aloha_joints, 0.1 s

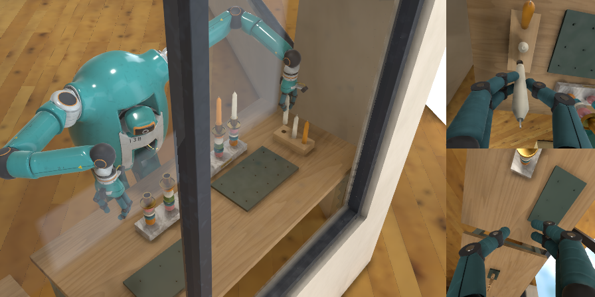R joints 78 79 -49 106 99 -102 17, 432 -312 272, 0 0 -100, 87 50 0, 35, tips 0 -27 146, 12 25 146, -12 25 147. L joints 61 110 -70 93 -71 72 -83, 344 589 182, 1 0 -100, 18 -98 0, 9, tips 0 15 145, 12 -11 146, -12 -11 146. Torso joints 479. Base. Camera 1395 -740 1432, -55 50 -67, 67 74 1
[1.071, 1.926, -1.225, 1.619, -1.236, 1.257, -1.443, 0.07, 0.000, 0.015, 0.145, 0.012, -0.011, 0.146, -0.012, -0.011, 0.146, 1.360, 1.377, -0.861, 1.856, 1.726, -1.776, 0.295, 0.27, 0.000, -0.027, 0.146, 0.012, 0.025, 0.146, -0.012, 0.025, 0.147, 0.479, 0.000, 0.000, 0.000]

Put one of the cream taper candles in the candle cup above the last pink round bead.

[1.080, 1.926, -1.213, 1.628, -1.240, 1.275, -1.427, 0.00, 0.000, 0.006, 0.141, 0.012, -0.004, 0.143, -0.012, -0.004, 0.143, 1.355, 1.385, -0.859, 1.857, 1.727, -1.774, 0.287, 0.28, 0.000, -0.027, 0.146, 0.012, 0.026, 0.146, -0.012, 0.026, 0.147, 0.479, 0.000, 0.000, 0.000]
